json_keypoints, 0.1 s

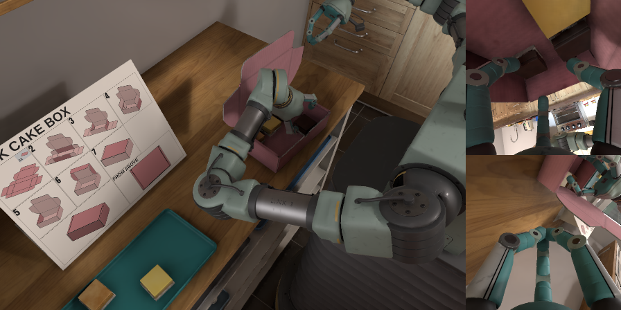R 502 -321 1013, 14 80 -58, 10 58 81, 0, tips 0 -3 146, 2 7 147, -8 4 146. L 413 -99 925, -7 -59 -80, 99 -11 0, 71, tips 0 43 147, 38 -22 147, -38 -22 147. Base. Camera 103 619 1686, 37 -50 -78, -79 -61 1
{"right": {"points": [484.7, -416.9, 1083.4, 500.7, -326.8, 1005.2, 502.8, -315.3, 1021.4], "thumb": [0.0, -3.1, 145.9], "index": [2.4, 6.5, 146.9], "middle": [-7.6, 3.7, 146.5]}, "left": {"points": [421.3, -28.1, 1021.0, 458.7, -103.9, 924.4, 368.2, -94.1, 924.6], "thumb": [0.0, 43.2, 146.8], "index": [38.1, -21.6, 147.0], "middle": [-37.7, -22.0, 146.5]}, "base": [0.0, 0.0, 0.000]}

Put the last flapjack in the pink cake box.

{"right": {"points": [484.6, -416.7, 1083.6, 499.0, -336.3, 991.7, 504.4, -305.5, 1035.0], "thumb": [0.0, 19.8, 129.9], "index": [-25.2, -14.9, 120.1], "middle": [21.7, -12.3, 121.8]}, "left": {"points": [413.6, -19.7, 1059.6, 453.8, -74.5, 950.6, 362.4, -64.2, 950.5], "thumb": [0.0, 44.1, 146.8], "index": [38.6, -21.7, 147.0]}, "base": [-0.1, 0.0, 0.000]}
